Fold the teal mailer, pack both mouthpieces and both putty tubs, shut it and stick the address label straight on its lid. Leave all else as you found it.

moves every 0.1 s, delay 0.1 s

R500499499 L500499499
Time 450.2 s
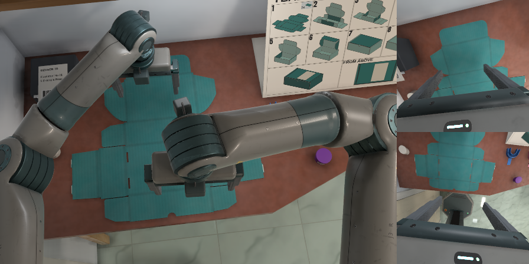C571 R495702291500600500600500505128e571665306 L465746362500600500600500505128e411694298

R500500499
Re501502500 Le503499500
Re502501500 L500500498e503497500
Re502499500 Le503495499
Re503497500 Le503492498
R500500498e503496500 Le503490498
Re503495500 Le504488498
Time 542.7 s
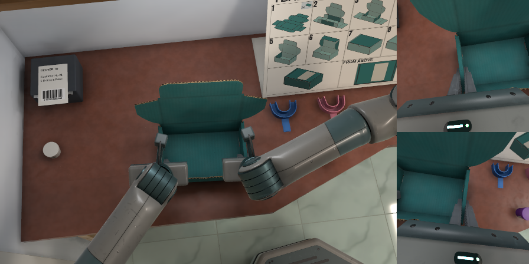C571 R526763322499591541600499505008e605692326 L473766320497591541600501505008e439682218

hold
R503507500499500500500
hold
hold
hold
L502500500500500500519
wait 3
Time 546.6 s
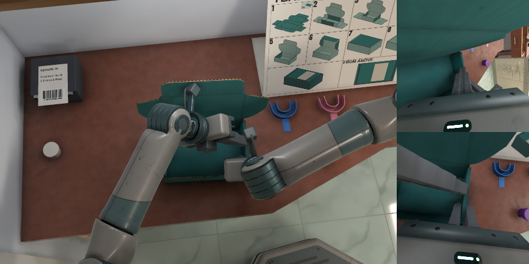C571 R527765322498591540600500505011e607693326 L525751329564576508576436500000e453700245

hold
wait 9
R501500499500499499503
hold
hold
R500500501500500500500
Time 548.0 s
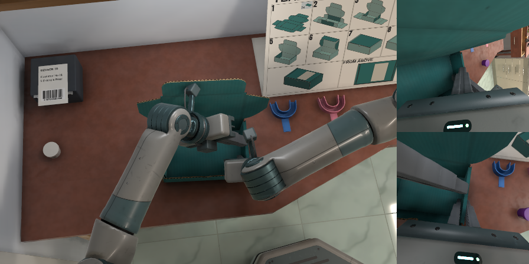C571 R527765322498591540600500505014e607693326 L525751329564576508576435500000e453700245

hold
hold
R501500501
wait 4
R500501502
R500501503
hold
hold
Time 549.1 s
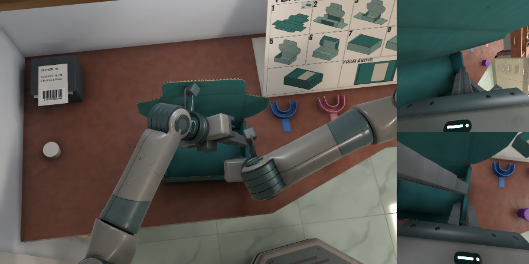C571 R527765322498591541600500505014e607693326 L525751329564576508576435500000e453700245

hold
L502512499
L502502499
L502495499
L502490499
L503489499
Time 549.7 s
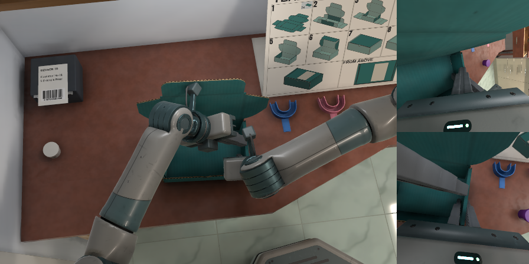C571 R526766323498592540600500505014e607693326 L525750329562578508578438500000e453699245

R501499498500500500495
hold
hold
hold
hold
L501500499
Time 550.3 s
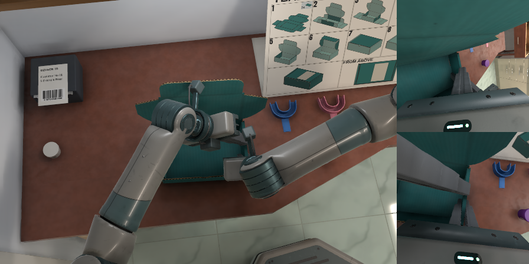C571 R526766323498592540600500505009e606693326 L526748329561579509579439500000e452698245

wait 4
R502499498
R502499497
hold
hold
hold
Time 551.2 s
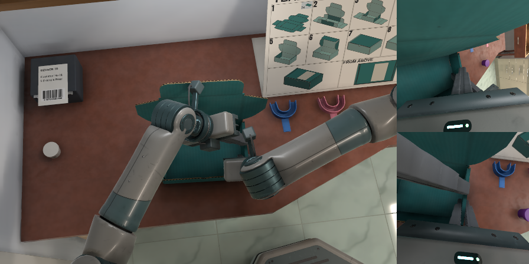C571 R527766322498592540600500505009e606693326 L526748329561579509579439500000e452698245

hold
L501505499
L501510499
L501514499
L501514500
L501515500
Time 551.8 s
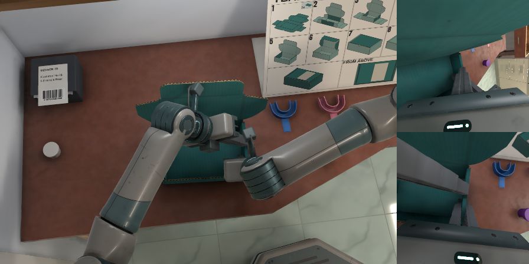C571 R527766322498592540600500505010e606693326 L525750329561579509579439500000e452699245

L501518500
L502520499
L502521499
L502521499
L502522499
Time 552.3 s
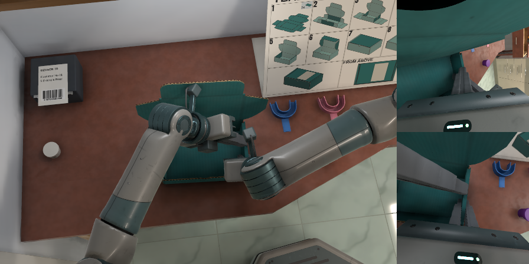C571 R527766322498592540600500505010e607693326 L525751329563577509577437500000e453700244

hold
hold
hold
hold
hold
hold
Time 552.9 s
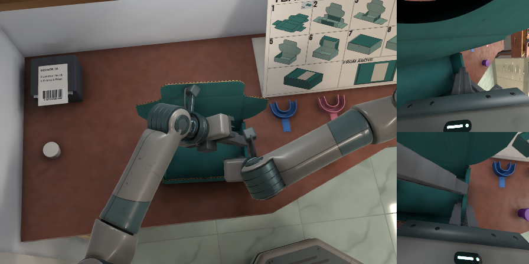C571 R527766322498592540600500505010e607693326 L525751329564576508577436500000e453700245

hold
R501499500500500500522 L502508499e499498501
L498495499e495491501
L483479497501500506500
L464465495501499508514
L442463490502499515506
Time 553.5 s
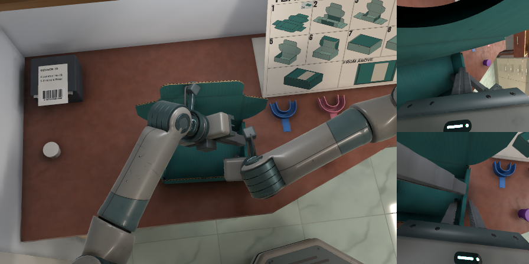C571 R527766323498592540600500505032e607693326 L523749329561579508579438500000e452698245

R502496497 L428474483502498523512
R502484498 L419486480502497530500
R501470499 L415492479502497533534
R501453500 L414493479502497534500
R503443499497500500505e497461517 L415493480502497533517
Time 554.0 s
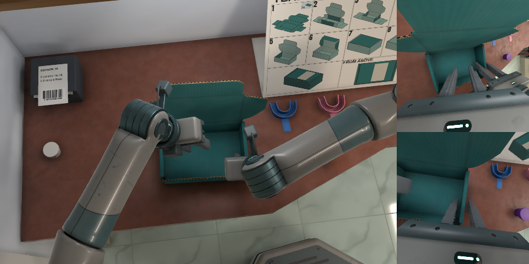C571 R527760322498591540600500505032e607691327 L493740323532594512595467502036e442683237

R510443496489500499500e507461521 L428494482501497528500
R517448493480500499523 L444494486501497522507
R520461491477500499500 L467496491501498514500
R518472492479500499500
R512484495486500499500 L496499498500500503500
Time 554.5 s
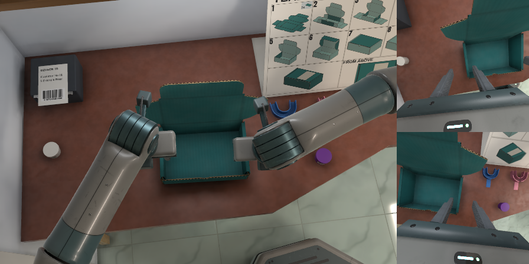C571 R531741320499597523600500505060e611679335 L469738317501599514600499505060e438675229

hold
hold
hold
hold
hold
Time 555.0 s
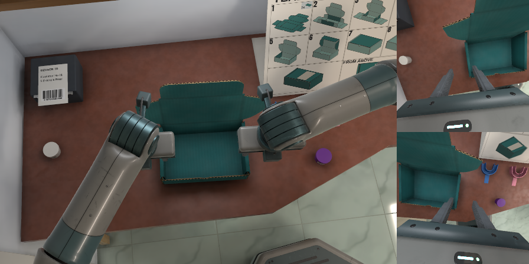C571 R533738320500599514600500505060e614678337 L468738316499599514600500505060e437674228

hold
B499501501
B494505511
B484512528
B475519545
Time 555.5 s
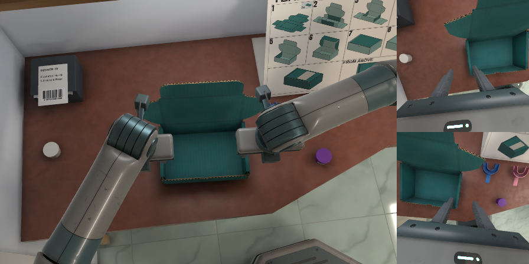C571 R531738318499599513600500507060e612678336 L466739313499599513600501507060e437674226

B471523551
B473521547
B481514532
L505499506
hold
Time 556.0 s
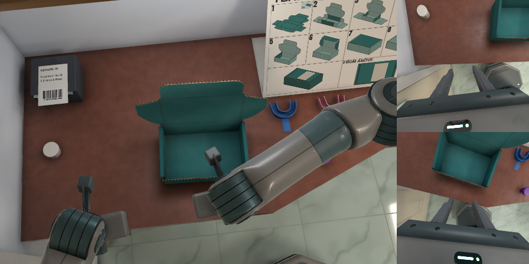C571 R509738288498599515598499522060e588678321 L446738275497599515598499521060e431674186

hold
hold
hold
hold
R501498497
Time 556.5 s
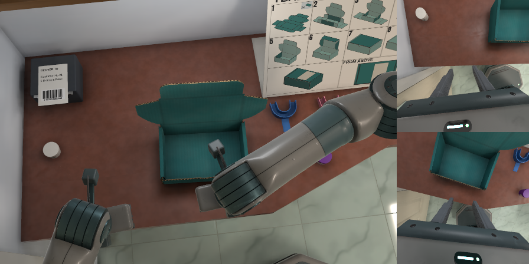C571 R510738291497599513598500521060e588678321 L447738278497599513598500521060e431674186

hold
hold
hold
hold
hold
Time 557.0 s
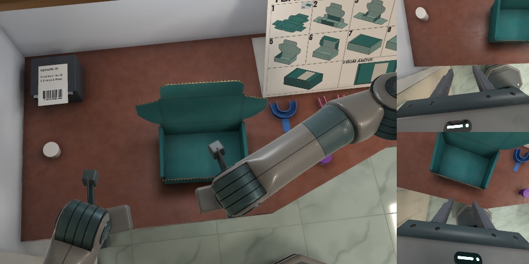C571 R511738292497599513598500521060e588678321 L447738278497599513598500521060e431674186

hold
R519501508501501500500 L496494516501503496500
R538504517502502501505e531498519 L491489534502507493493
R559507528503504501500e552498529 L485482555504511488500
R572508533504505501500e564499531 L483479565505513486491
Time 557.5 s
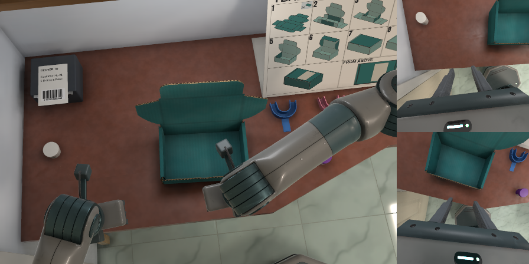C571 R516739294497599515598500520065e591678323 L445737283502599515598495517053e431675188

R580509536504505500500e573502529 L484479560505512487500
R583509536505505500500 L487483547504510490496
R583509536505505500500 L492489527503506494500
R584509536505506500504 L497494513
R584509536504506500500
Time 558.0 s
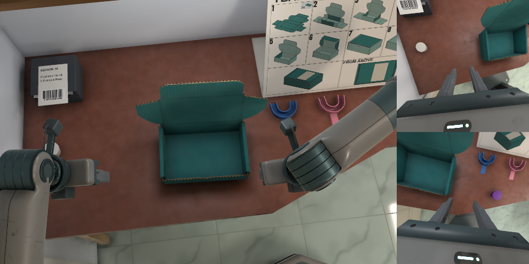C571 R547743309497598521599500514067e620678335 L439731303520596518598480503040e434676206

R582509536504506500500
R574508532504505500500
R561507527504504500500
R540504517
R521502509
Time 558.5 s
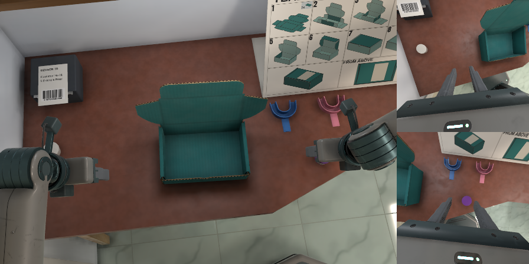C571 R576746322498596527600501507069e653677338 L439730304520596518598479502040e434676207

hold
R503500500
hold
hold
hold
hold
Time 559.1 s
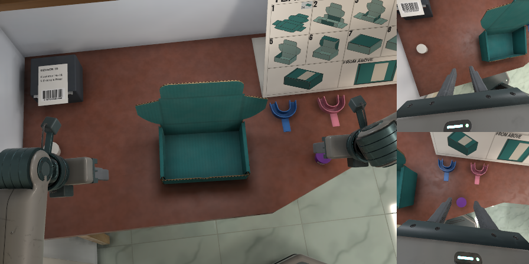C571 R579747324498596528600500506069e658676338 L439730304520596519598480502040e434676207

L501497499
hold
hold
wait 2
R501511500
R500524500
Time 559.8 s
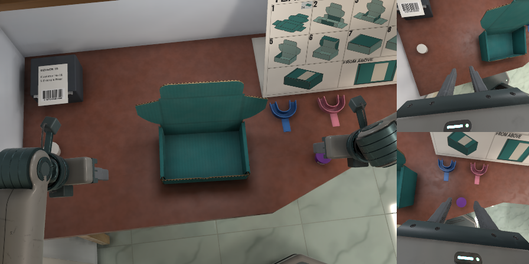C571 R579747324498596528600500506069e658676338 L439730303520596519598480502040e434676207

R500541500
R499549500500500500500
R500544500
R500533499
R501518499
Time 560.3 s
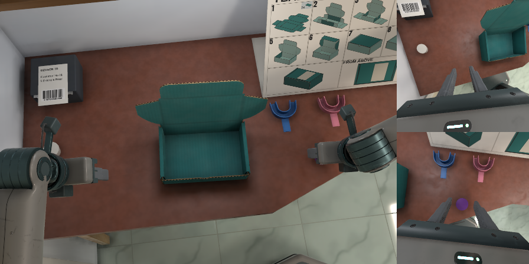C571 R578761324499596527600500506069e658684335 L439730303520596519598480502040e434676207

R501508499500500500460
R502502499500500500460
R502500500500500500460
R501499499500500500490
R501499500500500500490
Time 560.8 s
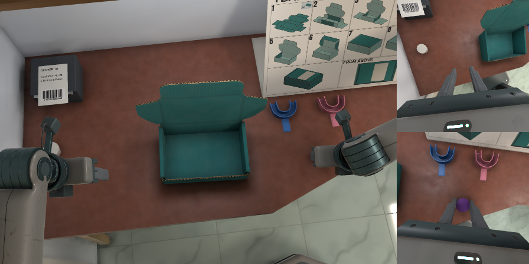C571 R578765324499596527600500506039e658687334 L439730303520596519598480502040e434676207

R501499500500500500490
hold
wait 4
R501489499
R498477499
R485463501
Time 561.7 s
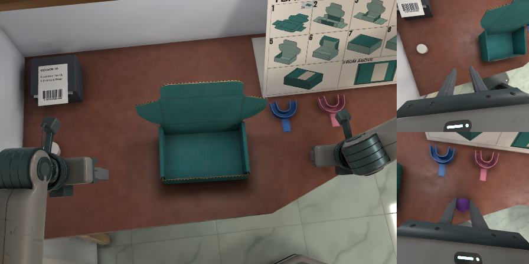C571 R578764324499596527600500506038e658686334 L439730303520596519598480502040e434676207

R469455502
R449457505
R435463506
R427469506500501500500
R424472506
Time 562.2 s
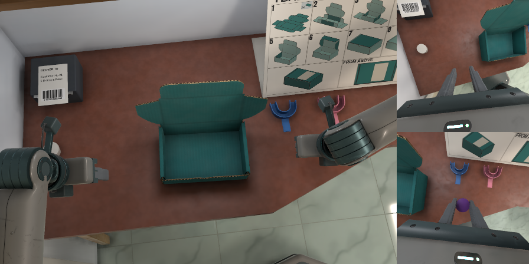C571 R562749326499596527600499506038e645679338 L439730303520596518598480502040e434676207

R423474506
R423476506501500501500
R422481506
R421486506
R420493507e430495475
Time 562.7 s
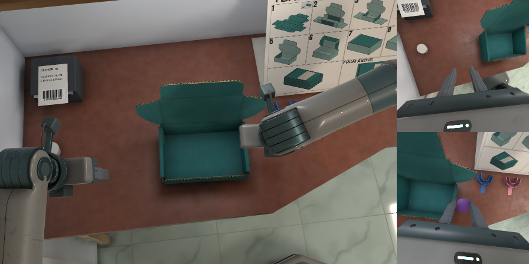C571 R531740328500596527600499505038e615673336 L439730303520596518598480502040e434676207

R422501509501499502500
R431518511
R444536513
R464555515
R482565515
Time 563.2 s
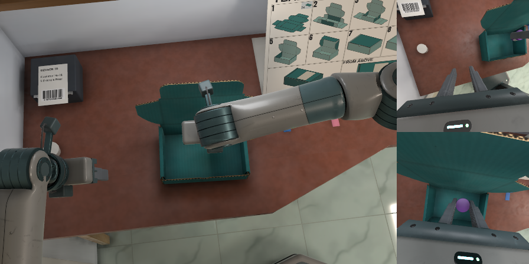C571 R503746332500596527600499505038e590673324 L439730303520596519598480502040e434676207

R495558513
R501542510
R503523506
hold
L501499499
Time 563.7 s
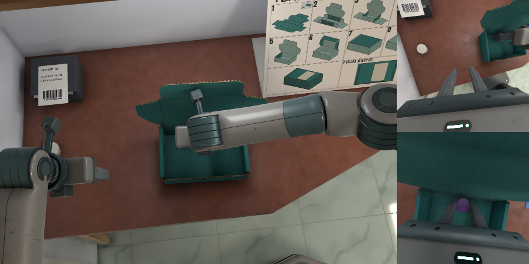C571 R500764336499596528600500506038e585682318 L439730304520596518598480502040e434676207

hold
hold
hold
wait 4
R501498499500500500515 L486505510500491503500
R501496499500500500511 L469512522500480506506
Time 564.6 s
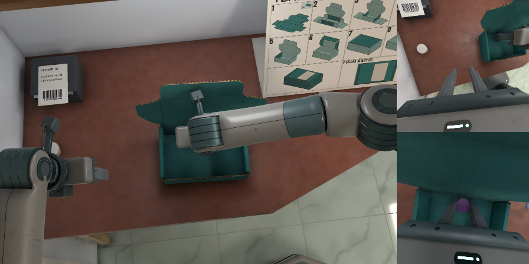C571 R500765336498596528600500506038e585682318 L439730303520596519598480503040e434676207

R501482496 L450521536500468509500
R502465492 L438526544500461511508
R504445489e504476512 L431529548500457513500
R510435486499500500500e510472516 L430528548501456514509
R528440482498500502500 L436525543501459514500
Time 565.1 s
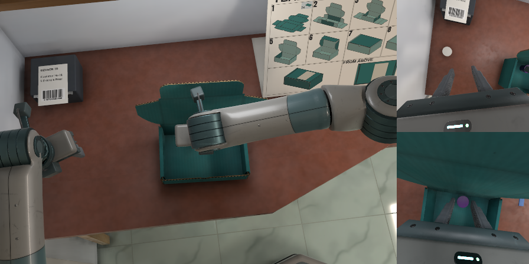C571 R500754334498596528600500506049e586678320 L418740318499598522589491545063e437679218

R546453479497499504500 L447519535501466512505
R563469477496499505503 L466512522501477509500
R572478475496499506496 L483504511
R576484474496499505500
R576486473496498505500
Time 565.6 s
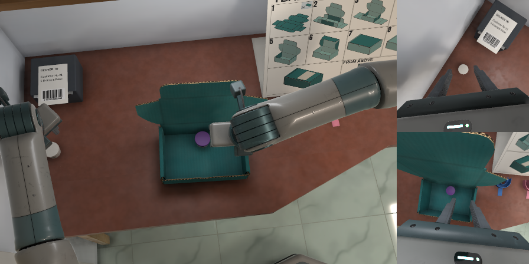C571 R519738326491597525599507507045e604673332 L401746329481596518567500574068e445679237

R576487473495498505500e576509516 L500499499
R576487474495498506497
R577488474495499506507
R575488475495499506500
R564490478496499504500
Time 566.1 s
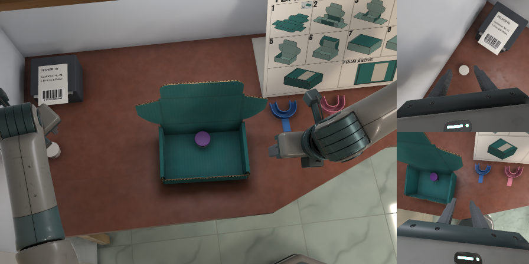C571 R548733316482597519598516509042e634675339 L400747329479596518567500575068e446679237

R550492482497499503500
R531495488
R516498494498500500503
R506499497499500500500
R502500499499500500495
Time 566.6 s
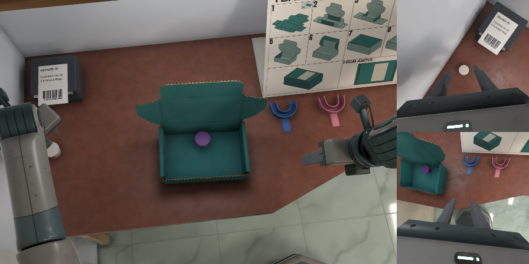C571 R564730311478596516597520509045e653675339 L400746329479596518567500575068e446679237

R502499499500500500500
hold
hold
R501499499
hold
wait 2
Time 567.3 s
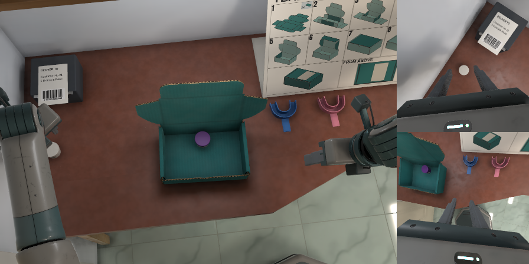C571 R564730311478596516597520509040e653675339 L400746329479596518567500575068e446679237

L502510499
L502523500500499500500
L502540500
L501549501
L501544500
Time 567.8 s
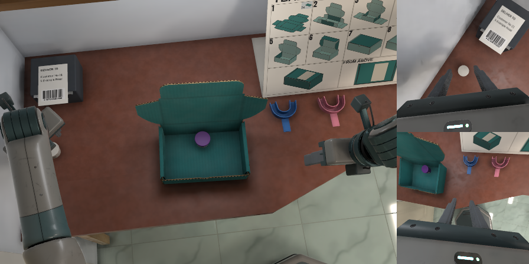C571 R564730311478596516597520509040e653675339 L400754330480596518566500575068e447681238

L502532499
L501516499
L502507498500500500460
L501501499500500500460
L501499499500500500460
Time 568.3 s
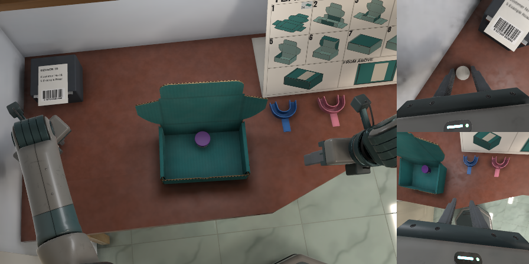C571 R564730311478596516597520509040e653675339 L400765330480596518566500575040e451686241

L502498499500500500490
L502498499500500500490
L502498499500500500490
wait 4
L501487499
L504475498500501501500e492490495
L518463496500504501500e484490482
